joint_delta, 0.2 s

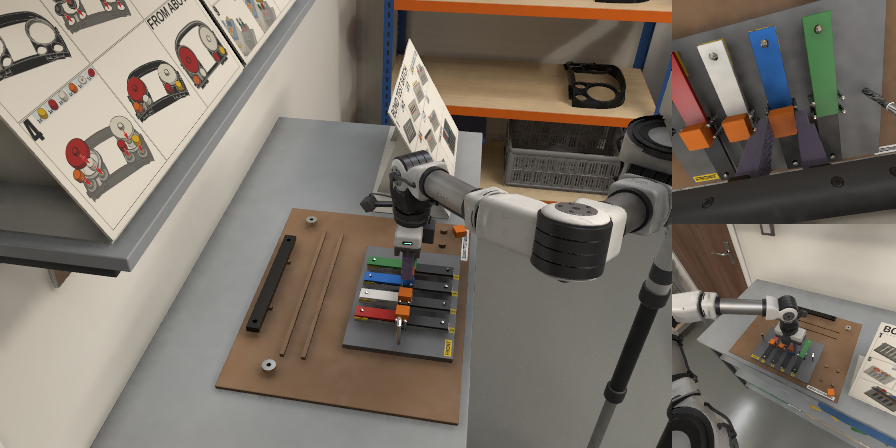R joints -65 107 97 123 80 75 -56, 643 30 72, 0 0 -100, 0 -100 0, 24. Torso joints 652. Base. Camera 573 1006 915, 17 -78 -60, -98 -20 -2

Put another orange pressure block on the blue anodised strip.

R498500501502501499500491 B500500500
